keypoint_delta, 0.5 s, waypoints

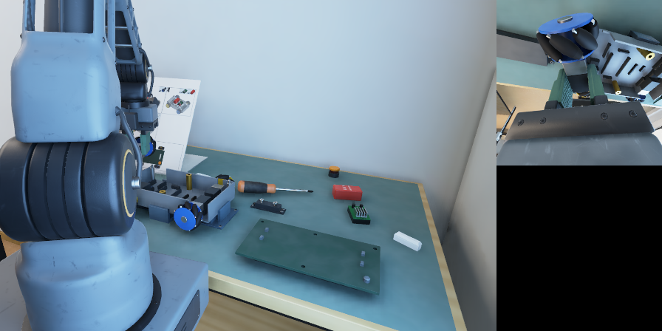R -262 237 724, 0 100 0, 100 0 3, 26. Base. Camera 362, 1 35 94, 100 -3 0

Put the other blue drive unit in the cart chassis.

R535502491530501510475500492 B500500500
